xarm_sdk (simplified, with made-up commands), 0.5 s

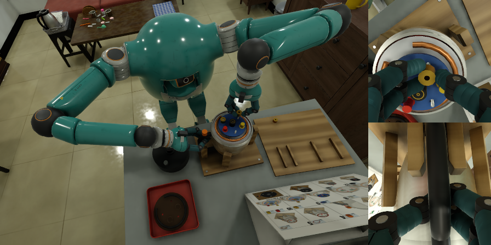R 431 39 132, 2 84 -54, -100 2 0, 0, tips 0 4 143, 12 9 146, -12 5 145. L 405 167 241, 0 1 -100, 60 80 0, 9, tips 0 13 145, 12 -12 147, -12 -13 146. Base. Camera 745 -34 784, -54 1 -84, 19 97 -11
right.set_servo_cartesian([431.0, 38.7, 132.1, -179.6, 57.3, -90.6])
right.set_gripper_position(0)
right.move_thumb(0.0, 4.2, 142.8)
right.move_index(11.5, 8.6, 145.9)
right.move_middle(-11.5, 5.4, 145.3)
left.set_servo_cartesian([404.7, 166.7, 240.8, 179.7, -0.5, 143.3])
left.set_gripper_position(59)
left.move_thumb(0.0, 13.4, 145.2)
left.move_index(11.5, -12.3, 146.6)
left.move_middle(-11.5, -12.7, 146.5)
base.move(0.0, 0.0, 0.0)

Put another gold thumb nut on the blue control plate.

right.set_servo_cartesian([431.1, 35.4, 132.3, -179.6, 57.2, -90.5])
right.move_thumb(0.0, 10.2, 139.4)
right.move_index(11.5, 2.6, 143.1)
right.move_middle(-11.5, -2.9, 141.6)
left.set_servo_cartesian([405.4, 166.9, 229.2, 179.7, -0.5, 143.3])
left.set_gripper_position(0)
left.move_thumb(0.0, 3.4, 141.2)
left.move_index(11.5, -4.4, 143.9)
left.move_middle(-11.5, -4.8, 143.7)
